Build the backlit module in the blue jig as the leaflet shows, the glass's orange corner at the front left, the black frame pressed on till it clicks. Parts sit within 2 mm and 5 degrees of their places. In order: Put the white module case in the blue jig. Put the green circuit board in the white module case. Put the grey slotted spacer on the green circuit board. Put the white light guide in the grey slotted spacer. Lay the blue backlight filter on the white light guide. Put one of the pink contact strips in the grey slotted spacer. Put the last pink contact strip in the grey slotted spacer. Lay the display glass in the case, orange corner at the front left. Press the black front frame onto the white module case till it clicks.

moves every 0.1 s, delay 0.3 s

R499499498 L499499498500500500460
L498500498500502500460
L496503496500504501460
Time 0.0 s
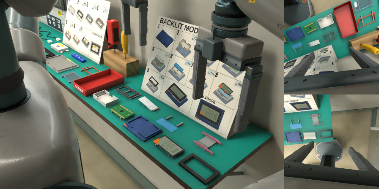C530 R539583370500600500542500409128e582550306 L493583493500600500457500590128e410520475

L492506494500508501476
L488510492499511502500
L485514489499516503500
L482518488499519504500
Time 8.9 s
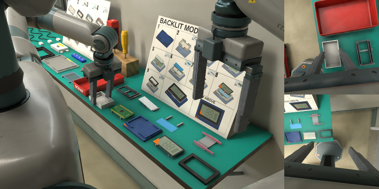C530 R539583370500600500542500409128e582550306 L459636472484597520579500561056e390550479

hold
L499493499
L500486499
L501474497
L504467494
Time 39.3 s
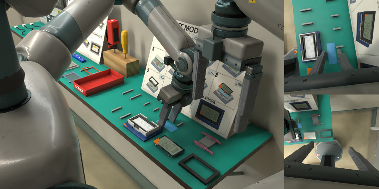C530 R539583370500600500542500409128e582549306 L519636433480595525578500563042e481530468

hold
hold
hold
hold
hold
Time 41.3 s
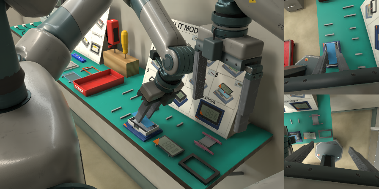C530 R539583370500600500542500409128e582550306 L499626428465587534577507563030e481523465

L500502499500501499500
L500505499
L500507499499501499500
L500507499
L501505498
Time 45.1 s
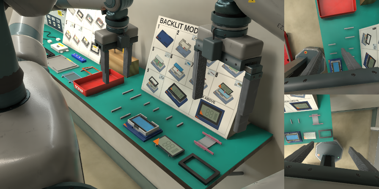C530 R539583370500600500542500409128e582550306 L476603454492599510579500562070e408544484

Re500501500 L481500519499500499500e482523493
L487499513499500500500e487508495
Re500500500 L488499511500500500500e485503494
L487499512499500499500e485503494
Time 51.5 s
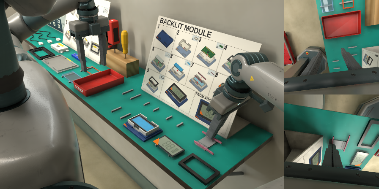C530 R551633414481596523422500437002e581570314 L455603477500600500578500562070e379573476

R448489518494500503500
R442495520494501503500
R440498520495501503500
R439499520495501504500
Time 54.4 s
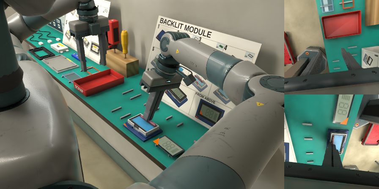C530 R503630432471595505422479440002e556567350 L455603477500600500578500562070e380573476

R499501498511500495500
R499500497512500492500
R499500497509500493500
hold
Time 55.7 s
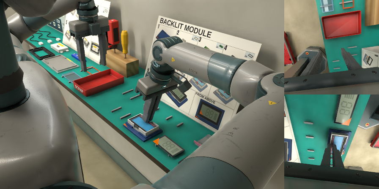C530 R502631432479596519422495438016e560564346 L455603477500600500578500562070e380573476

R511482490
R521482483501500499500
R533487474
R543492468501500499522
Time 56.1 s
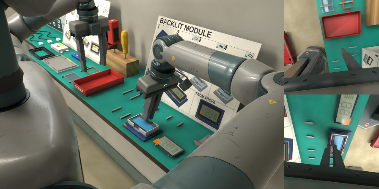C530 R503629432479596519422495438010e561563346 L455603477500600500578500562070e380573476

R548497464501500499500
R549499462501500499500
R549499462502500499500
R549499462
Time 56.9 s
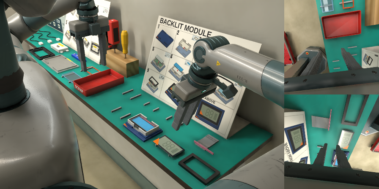C530 R529624413481596522422499438032e578561321 L455603477500600500578500562070e380574476

R513507489
hold
hold
hold
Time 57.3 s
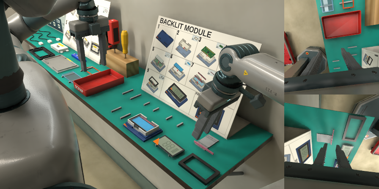C530 R542626404481596523422500438032e583564308 L455603477500600500578500562070e379574476

hold
R499508498501500499482
R498516497
R498519497
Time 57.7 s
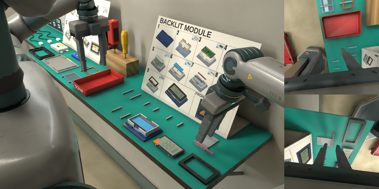C530 R543627403482596522422499438032e583564307 L455603477500600500578500562070e379574476

R499515498
R500510498
R500507499
hold
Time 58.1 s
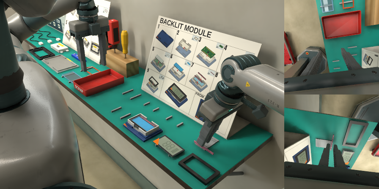C530 R543632403482596523422501438014e583566307 L455603477500600500578500562070e379574476

hold
hold
R500499499500500500486
hold
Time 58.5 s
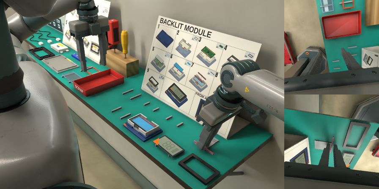C530 R543634403482596523422501438014e584568307 L455603477500600500578500562070e379574476

hold
R499499498
hold
hold
hold
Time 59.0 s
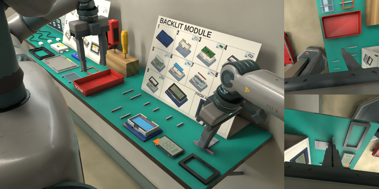C530 R543634403482596523422500438002e584568307 L455603477500600500578500562070e379574476

R500494499
R499487499
R497477500499500501500
R492470502498500502500
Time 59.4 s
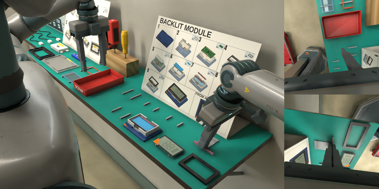C530 R543634403482596523422500438002e584568307 L455603477500600500578500562070e379574476

R477473509496500503500
R460480517495500503500
R448490523494500503500e479487548
R442495526494500503500e475491552
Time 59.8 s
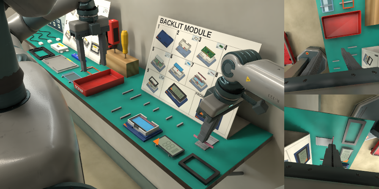C530 R541627403481596522422499438002e583565308 L455603477500600500578500562070e379574476

R441498526495500503500
R440499525495500503500
R440499525495500504500
R441499525495500504500
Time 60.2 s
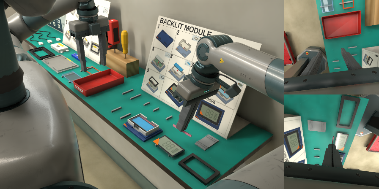C530 R525623411477596515422491438002e577560322 L455603477500600500578500562070e379573476

R447501523495500504500
R454504520496500503500
R468508513497500502500
R480511508
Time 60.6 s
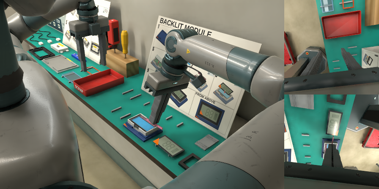C530 R505623420474596508422484439002e567560338 L455603477500600500578500562070e380573476

R490509503
R496504500500500501500
hold
R500499499
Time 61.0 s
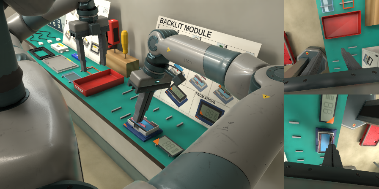C530 R494626425472596505423480440002e558562348 L455603477500600500578500562070e380573476

hold
hold
hold
R501500500
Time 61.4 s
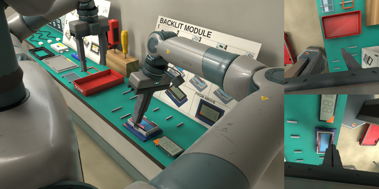C530 R494627425471596504423479440002e558563349 L455603477500600500578500562070e380573476

R502502502500501500500
R502503502
R501504501
R500504500
R500504499
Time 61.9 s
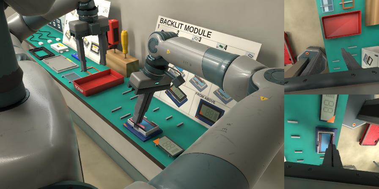C530 R494628426471596504423479440002e558563349 L455603477500600500578500562070e380573476

hold
R500501499
hold
R501500500
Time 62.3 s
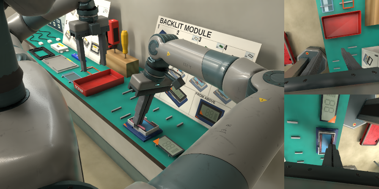C530 R494629426471595504423479440002e557564349 L455603477500600500578500562070e380573476

R500500500
R499500500501500499500
R498500499504500499500
R498500499508500498500
R499501498511500495500
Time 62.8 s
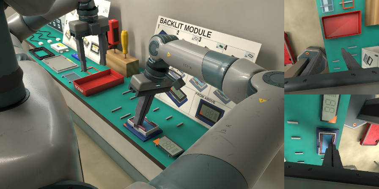C530 R495630426471596504423479440002e557565349 L455603477500600500578500562070e380573476

R499501497512499492500
hold
hold
R499499499501500499500
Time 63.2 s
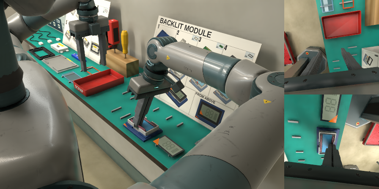C530 R494630426473596511422485439002e559564347 L455603477500600500578500562070e380573476

R500499499
hold
hold
R499499499501500500515
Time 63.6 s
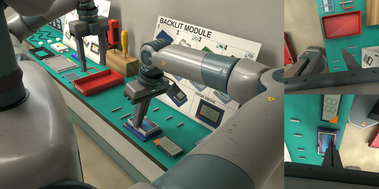C530 R494631426478596518422494438002e560562346 L455603477500600500578500562070e380573476

R499499499501500500508
hold
hold
R500495498
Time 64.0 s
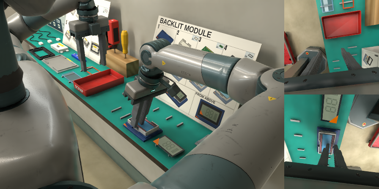C530 R494631426479596518422495438017e560562346 L455603477500600500578500562070e380573476

R501488497500500499500
R507483492500501499500
R516481484501502499500
R528485474502503499500
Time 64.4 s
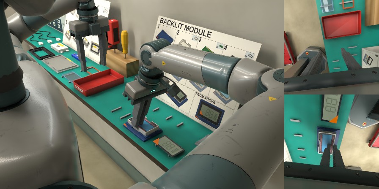C530 R494630426479596519422495438010e561561346 L455603477500600500578500562070e380573476

R538491464502503498500
R542496459502503498540
R541499459502503498540
R535502465502503499540
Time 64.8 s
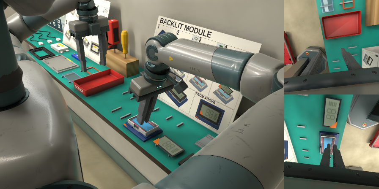C530 R500625421480596521420497440010e564558341 L455603477500600500578500562070e380573476

R527506474501502499523
R517508483
R509505491
R503502495
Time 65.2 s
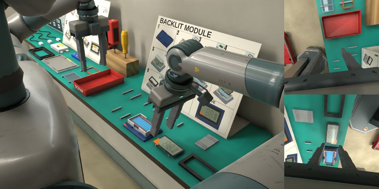C530 R514625408483596524418500443052e575557325 L455603476500600500578500562070e380573476

hold
hold
hold
hold
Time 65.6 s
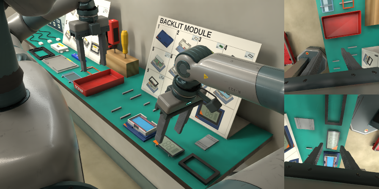C530 R517627405483596524418500443063e578559320 L455603477500600500578500562070e379573476

hold
R499508500501499500500
R498517500501498500500
R498520499
R499516499e499508503
R500510499
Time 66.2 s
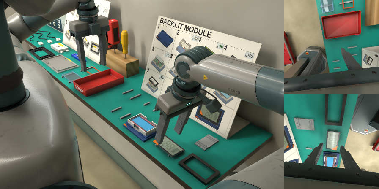C530 R517628405483596524418500442063e578559320 L455603477500600500578500562070e379573476

R500506499
hold
hold
hold
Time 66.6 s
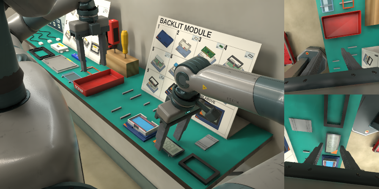C530 R517634405483596524419500441063e578562320 L455603477500600500578500562070e380574476

R499500498500500500478
hold
hold
hold
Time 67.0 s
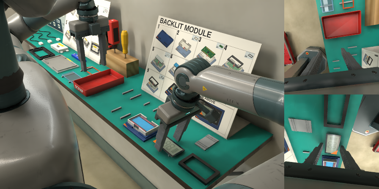C530 R517634405483596524419500441060e578563320 L455603477500600500578500562070e380574476

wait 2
R500494499
R499488499
R497478502500499501500
R494472506
R484474518500498503500
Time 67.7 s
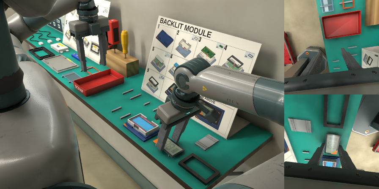C530 R517634405483596524419500441049e578563320 L455603477500600500578500562070e380574476

R475481530500498504500
R467489541500498505500
R464495545500498504500
R466499542501498504500
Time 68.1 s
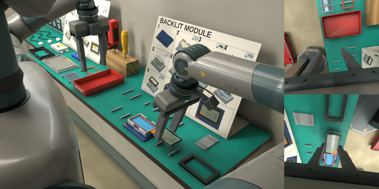C530 R514626409481595524420498440049e577559322 L455603476500600500578500562070e380574476

R470502535501498503500
R478505525501499503500
R486507516501499502500
R493506508
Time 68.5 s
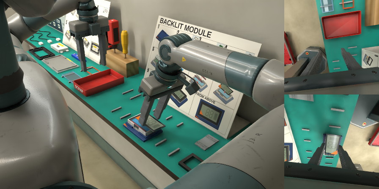C530 R503624423475594522422494438049e568560336 L455603477500600500578500562070e380574476

hold
hold
hold
R499502499
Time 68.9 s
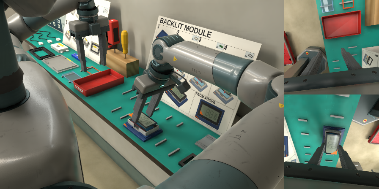C530 R498627429473594522422492437049e563563343 L455603477500600500578500562070e380573476

R499504499500501500500
R499506499
R499505498
R500503498
R501501497
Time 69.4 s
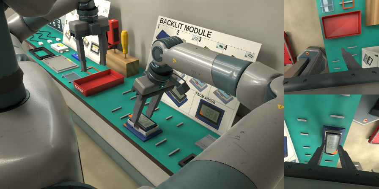C530 R498628429473594522422492438049e563564343 L455603477500600500578500562070e380574476

R501501498498500498500
R500501498496500497500
R500501500496500497500
R501500500498500497500
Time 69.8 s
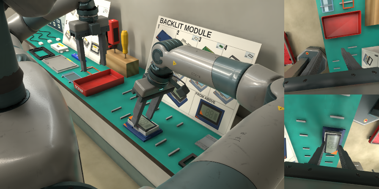C530 R498629429473594522422492438049e563565343 L455603477500600500578500562070e380574476

R500501500502500496500
R500501499505500494500
R499501498505500494500
hold
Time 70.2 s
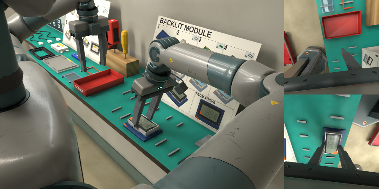C530 R498630429476595519422493438049e561563345 L455603477500600500578500562070e380574476

hold
hold
hold
R499499499500500500514
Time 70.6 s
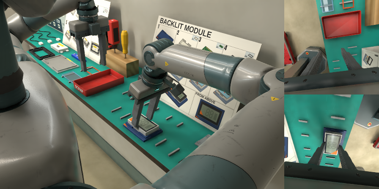C530 R498630429482596523422500438049e561561345 L455603477500600500578500562070e380573476

R499499499500500500508
hold
hold
R500496498
R501489497
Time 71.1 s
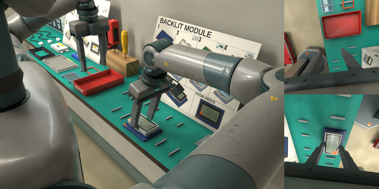C530 R498630429482596523422500438057e561561345 L455603477500600500578500562070e380573476

R505484491
R512482482499500499500
R521485471498500498500
R530491461497500498500
R535496454496500498515
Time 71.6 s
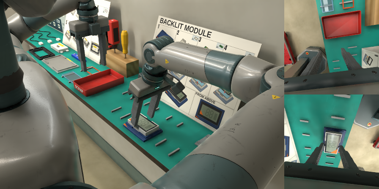C530 R499628429482596523422500438057e561559344 L455603477500600500578500562070e380573476

R538499451496500497500e525492461
R538499450495500497500e524491459
R538499450496500497500
R538499450496500497500
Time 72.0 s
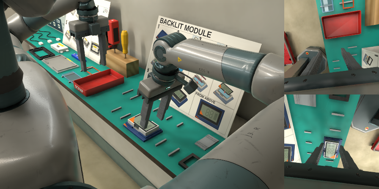C530 R507624418484596521421500438057e569556335 L455603477500600500578500562070e380574476

R538499450496500497500
R537500452495499497500
R534501455
R528504462496500498500
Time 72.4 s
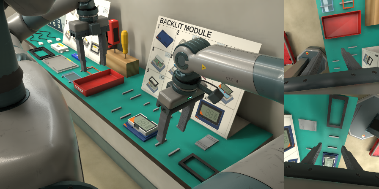C530 R521625402487598517421501438072e577554320 L455603477500600500578500562070e379573476

R521507471497500498500
R513508481
hold
R502502495
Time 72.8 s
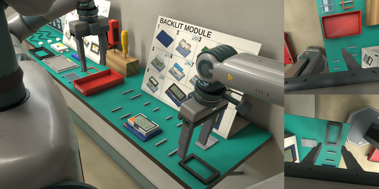C530 R534625385490599513422500438072e584553303 L455603476500600500578500562070e379573476

hold
hold
hold
R499511500
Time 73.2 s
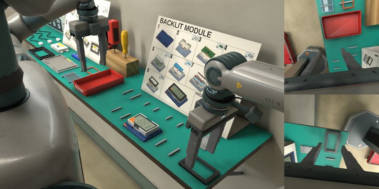C530 R536627382491599511422500438072e584554301 L455603477500600500578500562070e379573476

R498522500e500511505
R498525500
R499519499
R499511499
R500507498
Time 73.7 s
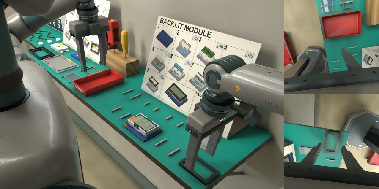C530 R536630382491599511422500438072e584556302 L455603477500600500578500562070e379573476

R500503499
hold
hold
R499499499500500500478
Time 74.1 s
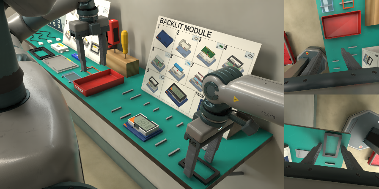C530 R536636382491599511422500437072e584559302 L455603477500600500578500562070e379573476

hold
hold
hold
hold
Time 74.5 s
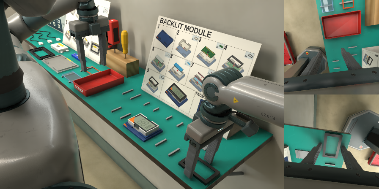C530 R536636382491599511422500438059e584559302 L455603477500600500578500562070e379573476

hold
R500493499
R499485499
R498474501500500499500
R494468505
R483471520500500498500
R471479535500500498500
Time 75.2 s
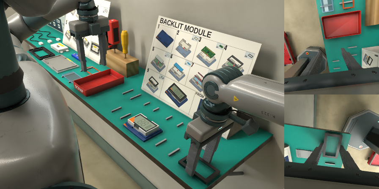C530 R536635383491599511422500438059e584558302 L455603477500600500578500562070e379573476

R461489547500500497500
R456494553
R454497554501500497500
R454499554501500497500e460494564
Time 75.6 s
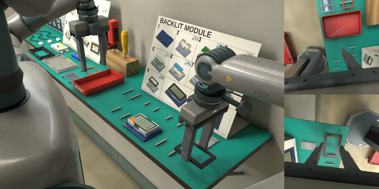C530 R531625388493599511422501438059e581552309 L455603476500600500578500562070e379573476

R454499554501500497500
R455500554501500497500
R459500549
R466502542502500498500
